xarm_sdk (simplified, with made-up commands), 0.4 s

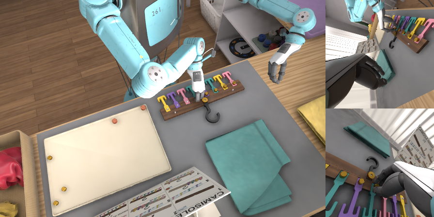R 396 -97 36, 0 0 -100, 69 -72 0, 8, tips 15 35 125, 23 56 125, 7 58 125. L 634 96 147, 44 -26 -86, 34 93 -11, 10, tips 15 -34 124, 21 -59 125, 4 -59 125. Base. Camera 651 -587 880, -34 35 -87, 77 63 -5
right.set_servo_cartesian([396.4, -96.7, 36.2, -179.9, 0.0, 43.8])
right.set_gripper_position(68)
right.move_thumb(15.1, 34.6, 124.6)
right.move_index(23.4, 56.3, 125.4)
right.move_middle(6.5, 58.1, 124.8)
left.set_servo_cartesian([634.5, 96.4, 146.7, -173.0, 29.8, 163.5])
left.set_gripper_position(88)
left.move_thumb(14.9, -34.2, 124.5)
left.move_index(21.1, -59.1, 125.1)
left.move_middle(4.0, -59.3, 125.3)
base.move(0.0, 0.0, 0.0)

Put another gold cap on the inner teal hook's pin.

right.set_servo_cartesian([396.2, -95.8, 30.7, -179.9, 0.0, 43.8])
right.set_gripper_position(0)
right.move_thumb(15.8, 42.6, 122.5)
right.move_index(22.3, 51.6, 123.8)
right.move_middle(6.5, 54.8, 123.2)
left.set_gripper_position(93)
left.move_thumb(14.7, -34.1, 124.2)
left.move_index(21.2, -59.3, 125.2)
left.move_middle(4.0, -59.1, 125.0)
